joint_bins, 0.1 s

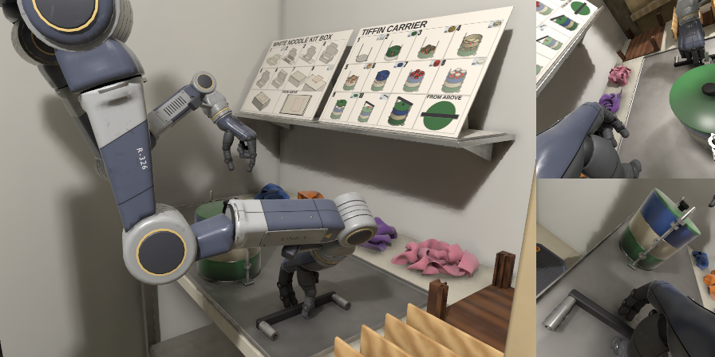R joints 25 17 -12 68 40 -94 -103, 423 -199 820, 0 0 -100, 0 100 0, 30, tips 15 24 125, 23 69 125, 6 69 125, -10 40 66, -21 39 60. L joints 6 29 4 93 30 -100 -48, 510 170 1022, 0 0 -100, -64 77 0, 21, tips 16 -22 124, 16 -72 126, 6 -43 74, -10 -40 66, -21 -39 59. Torso joints 704. Base. Camera -9 -741 1240, 54 81 -23, 83 -55 0

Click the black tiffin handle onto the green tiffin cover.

128 128 128 128 128 128 128 65 128 132 128 128 125 128 128 125 128 128 128 128 128 128 128 128 128 128 128 128 128 128 57 128 128 128 128 128 128 128 128 128 128 128 128 128 128 128 128 128 128 128
